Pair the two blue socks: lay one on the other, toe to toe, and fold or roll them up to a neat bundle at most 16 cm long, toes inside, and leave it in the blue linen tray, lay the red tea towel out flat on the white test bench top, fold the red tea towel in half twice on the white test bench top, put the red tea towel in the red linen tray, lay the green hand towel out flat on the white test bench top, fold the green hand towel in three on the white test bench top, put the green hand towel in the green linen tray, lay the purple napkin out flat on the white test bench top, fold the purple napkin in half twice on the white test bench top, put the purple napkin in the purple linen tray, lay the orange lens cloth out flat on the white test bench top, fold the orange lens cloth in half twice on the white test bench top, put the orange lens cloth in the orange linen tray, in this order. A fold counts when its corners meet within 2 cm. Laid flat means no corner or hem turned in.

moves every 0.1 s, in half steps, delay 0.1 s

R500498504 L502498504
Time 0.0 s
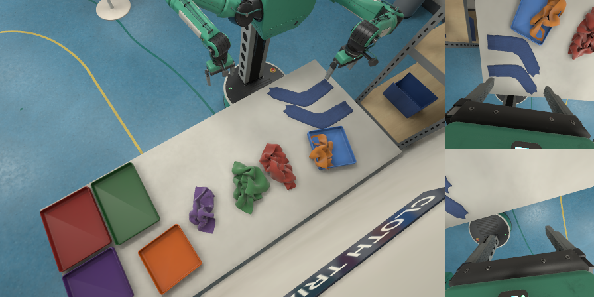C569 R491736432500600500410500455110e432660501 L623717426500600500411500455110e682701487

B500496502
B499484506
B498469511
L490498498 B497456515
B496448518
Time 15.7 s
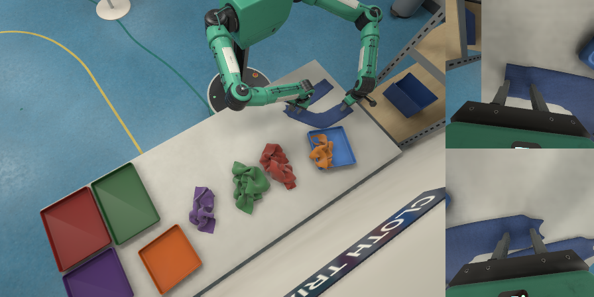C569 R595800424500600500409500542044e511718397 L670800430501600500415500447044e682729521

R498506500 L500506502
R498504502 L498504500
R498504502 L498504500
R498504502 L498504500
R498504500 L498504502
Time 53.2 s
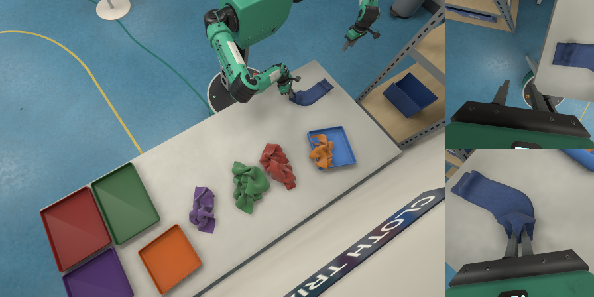C569 R597800450555582483470500405008e517706399 L671766507500600500415500447044e684714598

R504478500496490518500
R508472502496488522500
R508472504498486522500
R508474502496486522500e542424538
R510476500496486522500
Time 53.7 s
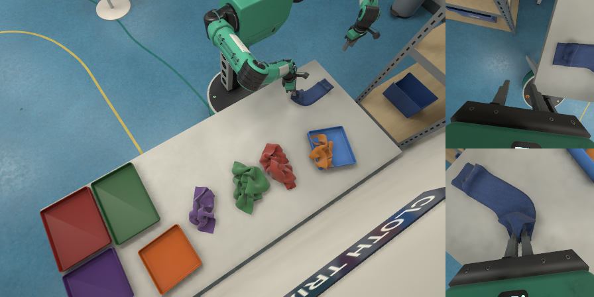C569 R599795450542590485480493402008e524691404 L671766507500600500415500447044e684714598

R514478502496486524500
R514480504496486524500
R516480504496486522500
R516482504496486522500
R518484502496486522500
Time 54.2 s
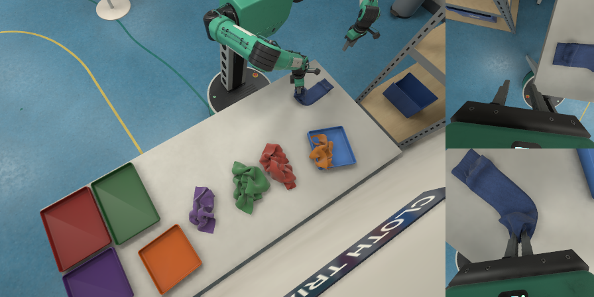C569 R604789450522597486496486401008e535676416 L671766507500600500415500447044e684714598

R518486502496486522500
R518486504496488522500
R520488506496486522500
R520490504496486522500e536512522
R520492502496486522500e538514524
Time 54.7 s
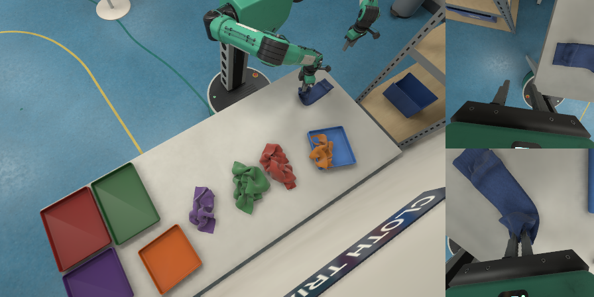C569 R610786451503599484512484402008e544676421 L671766507500600500415500447044e684714598

R520494504496486522500e538518524
R520496504496486522500e540522524
R520496504496486522500
R522498504496486522500e538540518
R520502504496488522500e534554512
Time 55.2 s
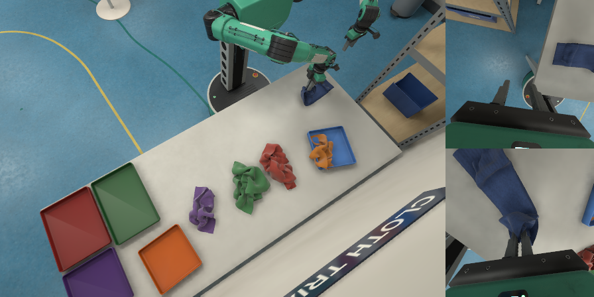C569 R616785452485597480527485405008e554683427 L671766507500600500415500447044e684714598

R518504502496488522500e532560510
R516504504496486522500e532560514
R516506504496486522500e534560520
R516508504496486522500e534558524
R516510502496486522500e536550532
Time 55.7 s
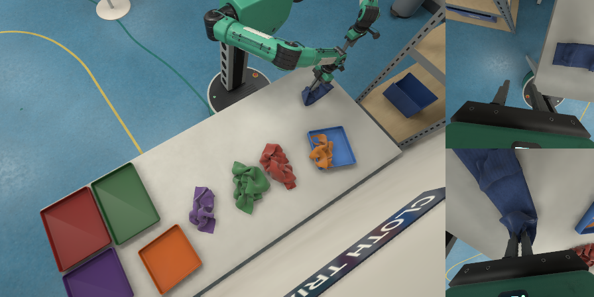C569 R622787453468591474541489410007e562698431 L671766507500600500415500447044e684714598

R512512502496486520500e534548534
R512514502496486520500e530552534
R510516502496486522500e532556538
R510518504496486522500e526576534 Le502496498
R506524504496484522500e512616524
